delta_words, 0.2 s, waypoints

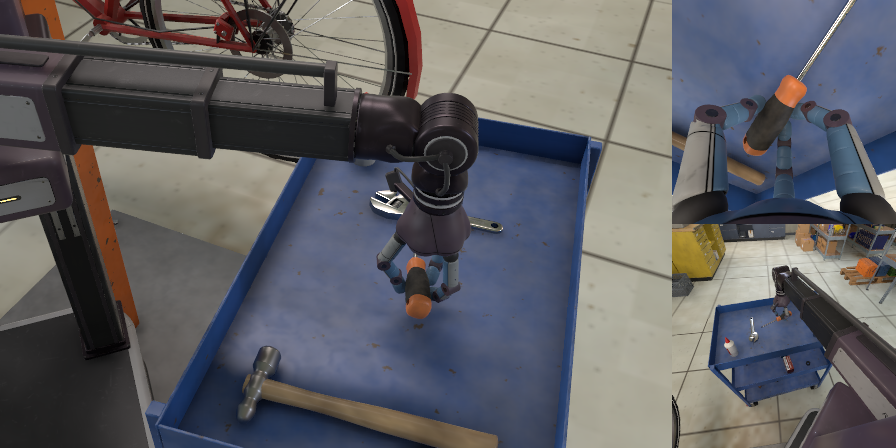R 127 737 674, 0 100 1, 100 0 1, 24, tips 0 -32 147, 11 7 144, -12 8 145. Camera 1591, 1 68 73, 100 -1 0

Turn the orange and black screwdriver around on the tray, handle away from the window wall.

R right 20 away 10 ccw 26 close 15t500515495i498490497m499492499
